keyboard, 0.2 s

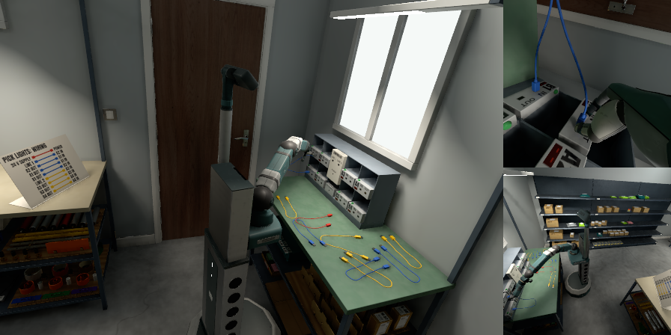R 506 686 1833, 81 48 34, -41 4 91, 3, tips 17 33 124, 16 57 126, 7 45 63. Base. Camera 918, 4 41 91, 100 -10 0

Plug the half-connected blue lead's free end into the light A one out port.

> d3 r1 s1 x3
